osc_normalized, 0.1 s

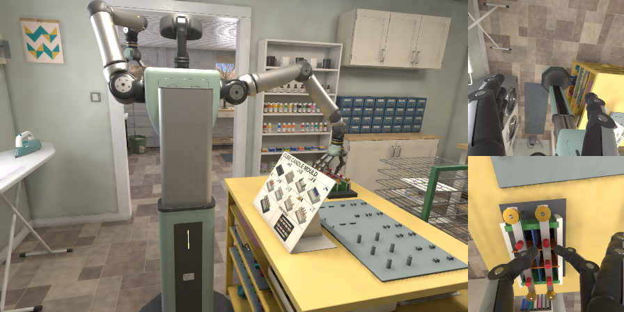R 62 -814 971, 1 1 -100, 4 100 1, 24, tips 0 -22 145, 23 101 130, 0 20 147, -23 102 129. L 502 219 1434, 0 0 -100, 0 -100 0, 126, tips 0 76 145, 23 -74 147, 0 -74 147, -23 -74 147. Base. Camera -1196 82 1432, 93 -25 -26, -25 -97 3

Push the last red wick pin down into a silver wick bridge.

[-0.003, -0.001, 0.107, 0.000, 0.000, 0.000, 0.61, 0.000, 0.000, 0.000, 0.000, 0.000, 0.000, 0.000, 0.000, 0.000, 0.000, 0.000, 0.000, 0.000, 0.000, 0.000, 0.000, 0.000, 0.000, -1.00, 0.000, 0.000, 0.000, 0.000, 0.000, 0.000, 0.000, 0.000, 0.000, 0.000, 0.000, 0.000, 0.000, 0.000, 0.000]
